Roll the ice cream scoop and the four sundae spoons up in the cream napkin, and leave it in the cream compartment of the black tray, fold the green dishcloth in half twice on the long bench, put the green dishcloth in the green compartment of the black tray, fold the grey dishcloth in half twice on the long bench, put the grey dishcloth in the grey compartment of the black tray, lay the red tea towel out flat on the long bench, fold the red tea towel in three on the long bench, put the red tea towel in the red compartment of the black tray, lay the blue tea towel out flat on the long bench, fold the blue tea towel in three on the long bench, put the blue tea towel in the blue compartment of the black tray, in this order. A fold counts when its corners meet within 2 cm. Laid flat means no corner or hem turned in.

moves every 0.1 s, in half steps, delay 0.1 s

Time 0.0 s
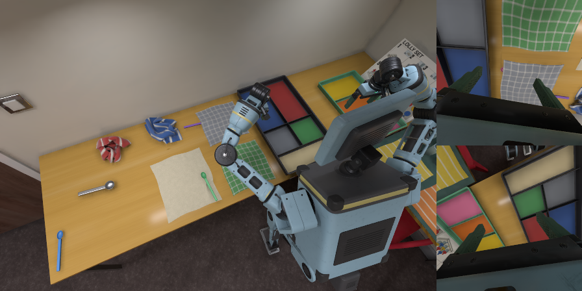C562 R672705416500600500403500475110e737687396 L553743415500600500403500475110e518721355

hold
B500501500
B501503501
B502507502
B502511503
B503515504
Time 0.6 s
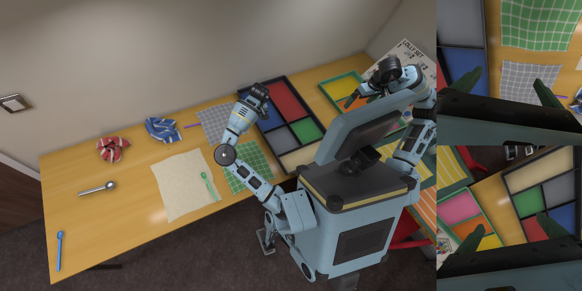C562 R670705416500600500403500475110e735687396 L551743415500600500403500474110e516721355

B504518505
B505521505
B505523506
B506526507
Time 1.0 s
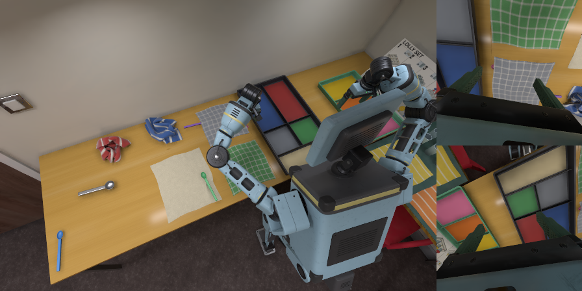C562 R661705416500600500404500473110e726687397 L542743413500600500404500473110e508721353

B506529508
B507531508
B507533508
B507535509
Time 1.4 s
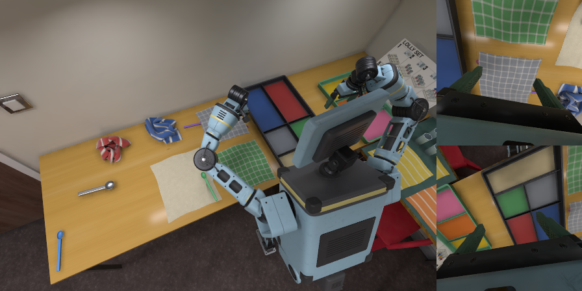C562 R645705416500600500404500471110e711687398 L527743410500600500404500471110e494721349

B508536510
B508537510
B508539510
B508539510
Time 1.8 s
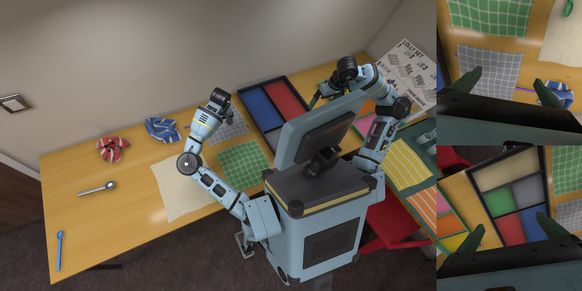C562 R626705415500600500405500468110e692687399 L507743406500600500405500468110e477721344

B509539510
B509539510
B508539510
B508537510
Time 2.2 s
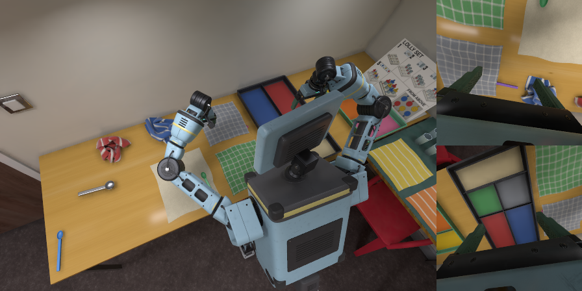C562 R605705413500600500406500465110e671687400 L487743401500600500406500465110e458721337

B508536510
B508535509
B507533509
B506531508
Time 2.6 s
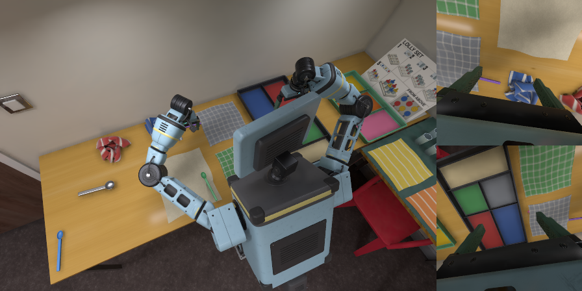C562 R585705411500600500407500463110e652687400 L467743395500600500407500463110e440721331

B506529508
B506527507
B505524506
B505520505
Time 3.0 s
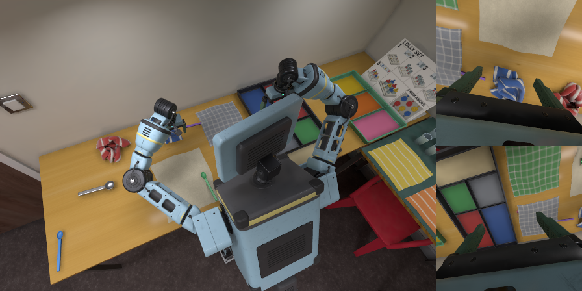C562 R569705409500600500408500460110e637687399 L452743390500600500408500460110e427721325

B504517504
B503514504
B502511503
B502507502
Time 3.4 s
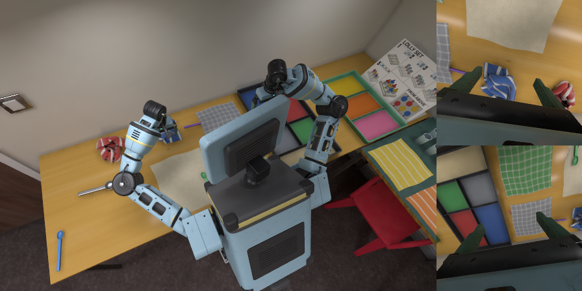C562 R560705408500600500409500459110e627687398 L443743387500600500409500459110e418721322

hold
hold
hold
hold
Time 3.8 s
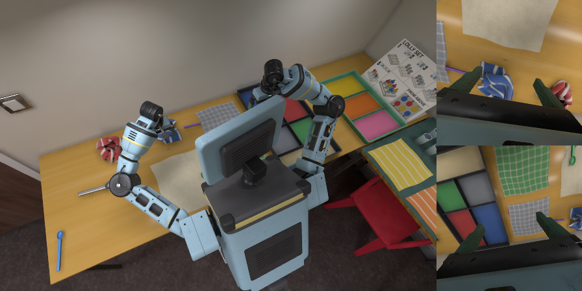C562 R557705407500600500409500459110e625687398 L440743387500600500409500459110e416721321

hold
hold
hold
R499506502500506500500 L506502507500492500497
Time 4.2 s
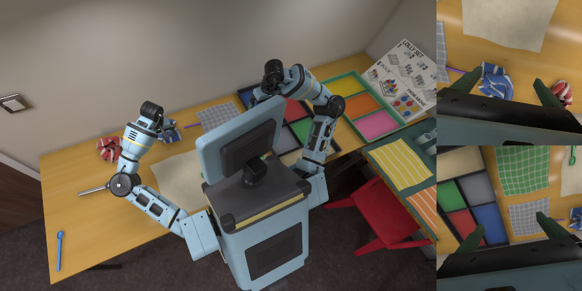C562 R557705407500600500409500459110e625687398 L440743387500600500409500459110e416721321

R498512506500514500500 L509506514500484500492e505488508
R500518511500524500500 L517510524500476500500e509482510
R501522513500530500500 L521512528500470500495e514476514
R501524513500532500500 L525514529500468500500e515480517
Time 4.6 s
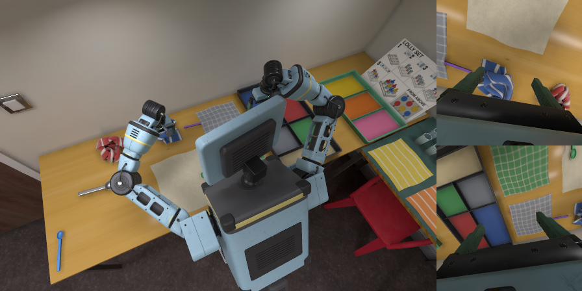C562 R557707409500600500405500468110e625688399 L442744389500600500414500449102e418719323

R501528513500532500500 L525516529500466500494e517478517
R501526513500532500500 L524516531500466500500e519476518
R501524513500532500500 L524514531500468500495e521478519
R499522513500530500500 L524512531502468501500
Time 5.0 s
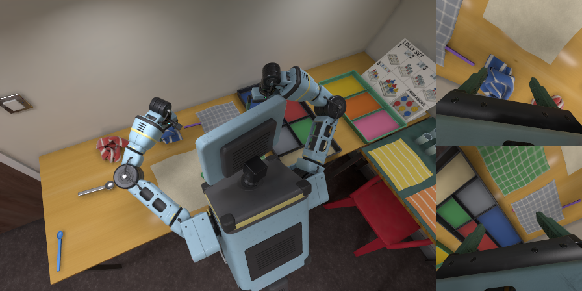C562 R558713411500600500400500492110e627689399 L448747396500600500429500429091e421714327

R501526515500530500500 L524514531502466501494
R501526515500532500500 L526512532501466498500
R501526513500532500500 L526514532500468500495
R501526513500532500500e509502499 L526514532500468500500
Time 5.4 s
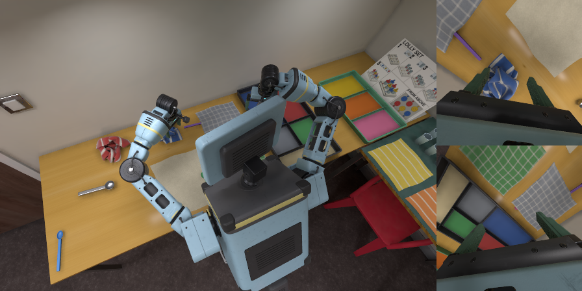C562 R558718415500600500401500516110e628691400 L453750403500600500449500414080e426713333

R501526515502532501500e507500498 L526516532500466500495
R499524514502532501500 L525516529500466500500
R498524512500530500500 L525516529502468501494
R498524512500530500500 L524514531502468501500
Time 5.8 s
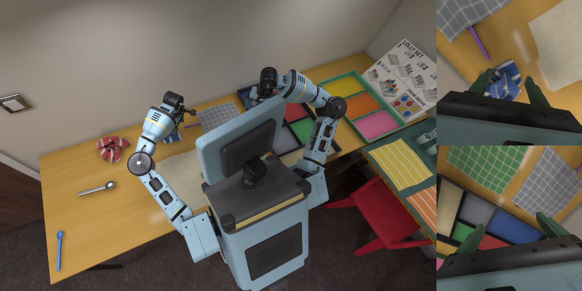C562 R558724418500600500408500540110e629692400 L459754409500600499473499404070e432713339

R499524513500532500500 L524512531500466500495
R499524513499532502500 L525512529500466500500
R498524512500532500500 L525514529500468500494
R498524512500532500500 L524516531500468500500
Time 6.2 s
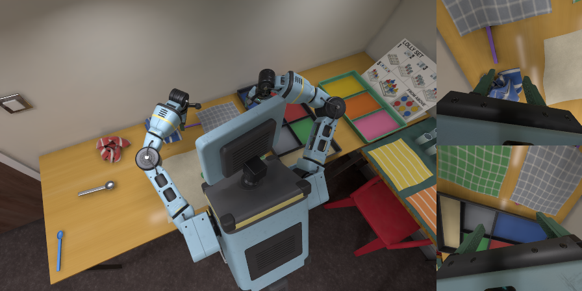C562 R557729420500600500420500560110e630693401 L464756416500600500498500400059e439714345

R499526513500530500500 L524516531502466501495
R501526515500530500500e500520511 L524516531502466501500
R499524514500532500500e499526514 L524516531500468500494
R499524513500532500500 L524514531500468500500
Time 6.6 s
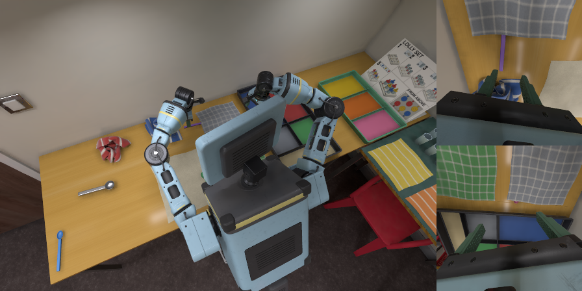C562 R557735423500600500437500577110e629696402 L470760423500600500523500403048e446715350

R502524511500530500500 L524514531502468501500
R501518509500526500500 L520510525502474501500
R499512508502518501500 L514508518500482500500
R500506504502508501500 L505504508500490500500
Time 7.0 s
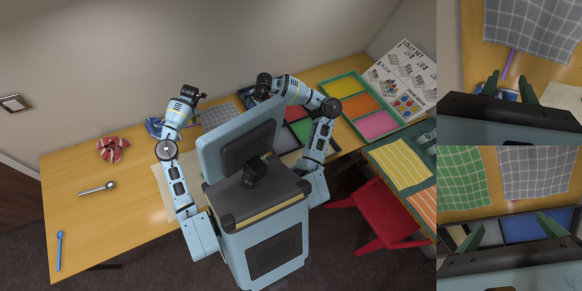C562 R557740426500600500456500590110e630699404 L475763429499600500545500410042e456717355

R500502500500502500500 L501500503500496500503
R500500500 L500498500
L500500500500500500495
L500500500
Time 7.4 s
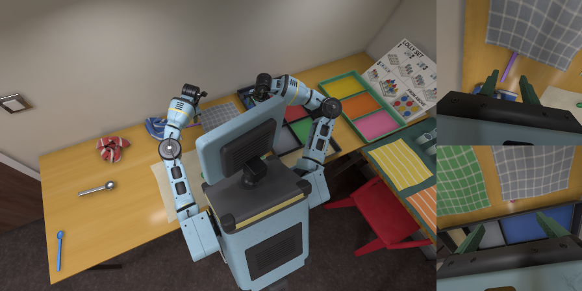C562 R557740426500600500459500591110e630699404 L476763430500600500549500413045e458717356

hold
hold
L502514501
L502530501500500500497
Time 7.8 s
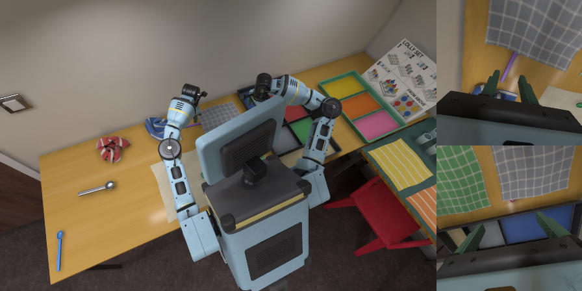C562 R557740426500600500459500591110e630699404 L476763430500600500549500413040e458717356

L500550500
L498562499
L500556500
L501538503
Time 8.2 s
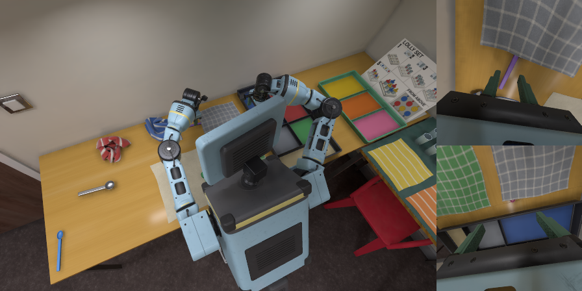C562 R557740426500600500459500591110e630699404 L476773430500600499549500413037e456722356

L501518503
L500508500500502500503
hold
L500500500500500500497
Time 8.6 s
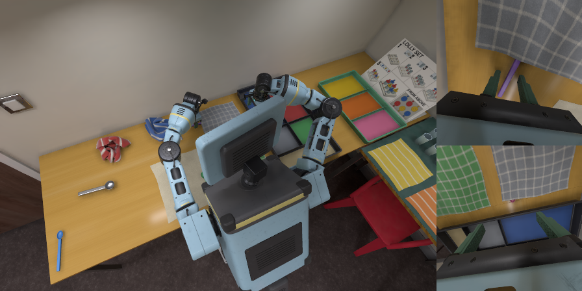C562 R557740426500600500459500591110e630699404 L476778431499600499548500413039e456725356

hold
hold
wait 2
L501502498
hold
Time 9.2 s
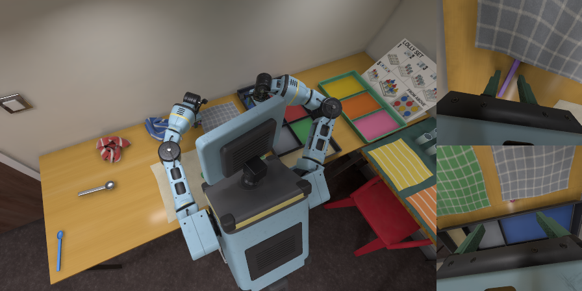C562 R557740426500600500459500591110e630699404 L476778431499600499548500413036e456725357

L500504500
L500504500
L501506503
L499506502
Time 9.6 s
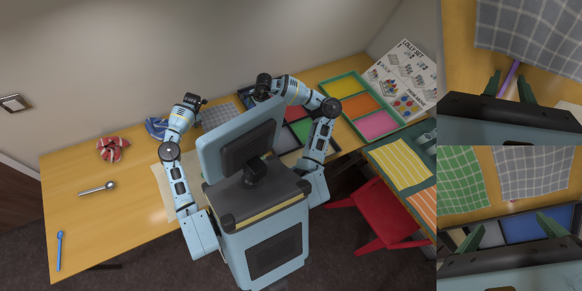C562 R557740426500600500459500591110e630699404 L476779430500600499548500413036e456725356

L500506500
L498506499
L500506500
L500506500
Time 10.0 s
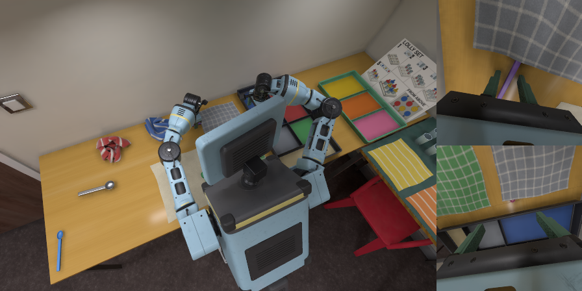C562 R557740426500600500459500591110e630699404 L476780431500600499548500413036e456726357

L500500500
hold
hold
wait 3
L500500500500500500496
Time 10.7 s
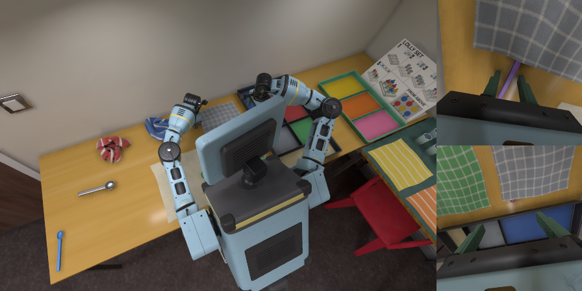C562 R557740426500600500459500591110e630699404 L476780431499600500548500413036e456726357

hold
L500500500500500500496
L500500500500500500496
L500500500500500500496
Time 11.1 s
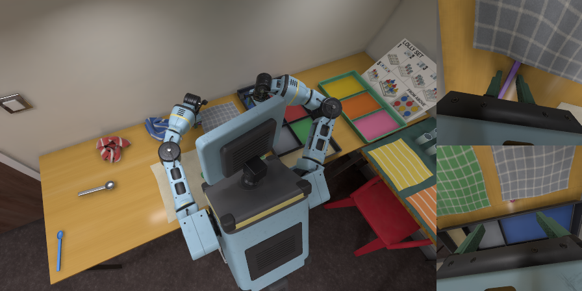C562 R557740426500600500459500591110e630699404 L476780431499600500548500413030e456726357

L500500500500500500496
L500500500500500500496
L500500500500500500496
L500500500500500500496
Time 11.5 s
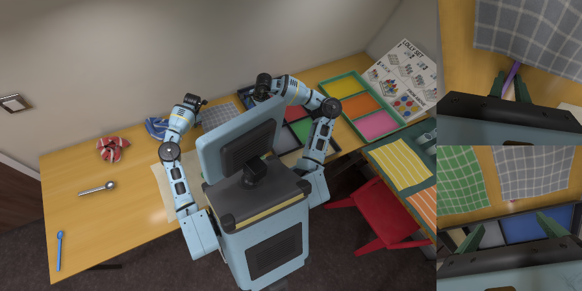C562 R557740426500600500459500591110e630699404 L476780431499600500548500413022e456726357

L500500500500500500496
L500500500500500500496
L500500500500500500496
L500500500500500500496
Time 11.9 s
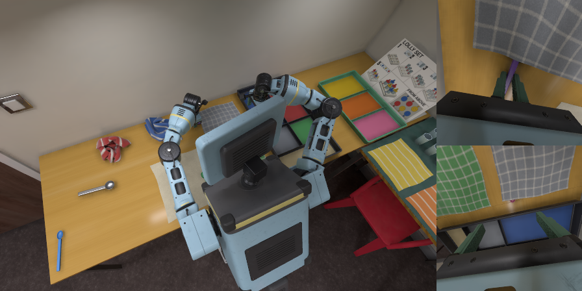C562 R557740426500600500459500591110e630699404 L476780431499600499548500413014e456726357

L500500500500500500497
hold
L500500500500500500497
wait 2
L488494493498500506500
L478486485496500511500
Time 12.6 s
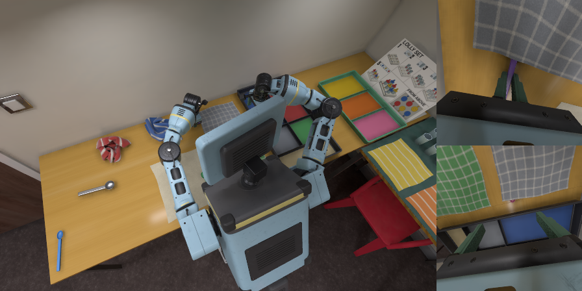C562 R557740426500600500459500591110e630699404 L476780430499600499548500412011e456726357

L472482483498500512500
L472484483496500511500
L472488485494500510500
L472490485496500509500
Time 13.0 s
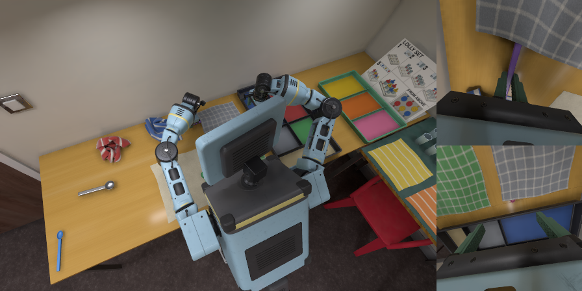C562 R557740426500600500459500591110e630699404 L470777427490599496548501413011e453723355

L472490485496500509500
L472488485495500509500
L472488485495500507500
L470490484497500507500
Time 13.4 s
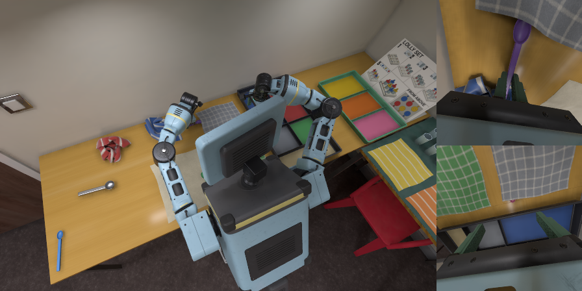C562 R557740426500600500459500591110e630699404 L464774424484598493548502412011e451721354

L470490484496500509500
L472490483497500507500
L483484476
L489476468501500496500
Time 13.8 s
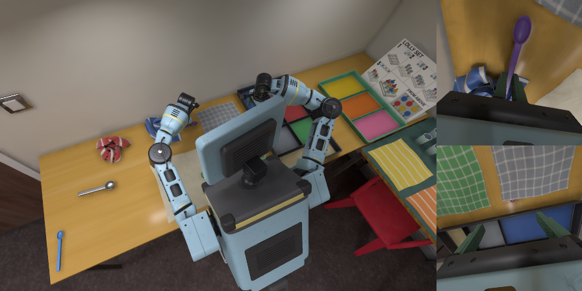C562 R557740426500600500459500591110e630699404 L458772420478597491548503412011e447719351

L491466456503502493500
L489458444502504488500
L489460434502504488500
L491466428504504489500
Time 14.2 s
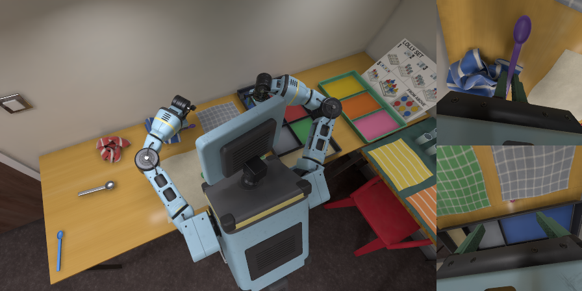C562 R557740426500600500459500591110e630699404 L456764409484599494546502411011e436716343

L495478425504504491500
L498486422501502492500
L502492417501502492500
L504494413501504492500e452500430
